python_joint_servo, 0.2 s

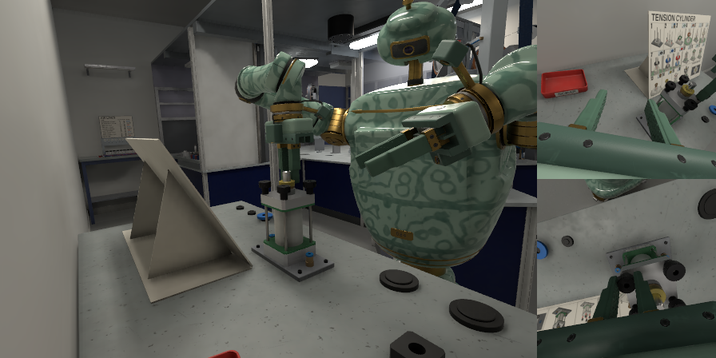R joints 132 31 -105 107 -96 100 -130, 463 -110 1017, 0 1 -100, 16 99 1, 22. L joints 89 60 -64 128 82 -52 -139, 536 118 1071, 61 -67 -43, -74 -68 0, 56. Torso joints 236. Base. Camera 893 317 1125, -64 -74 -18, -75 66 -5
right.servo_j([2.302, 0.537, -1.835, 1.871, -1.682, 1.745, -2.264])
right.gripper.move(0.022)
left.servo_j([1.545, 1.053, -1.115, 2.238, 1.424, -0.909, -2.427])
left.gripper.move(0.056)
torso.move(0.236)
base.move(0.000, 0.000, 0.000)

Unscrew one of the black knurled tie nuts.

right.servo_j([2.310, 0.539, -1.845, 1.875, -1.678, 1.731, -2.659])
right.gripper.move(0.000)
left.servo_j([1.546, 1.051, -1.115, 2.237, 1.425, -0.911, -2.426])
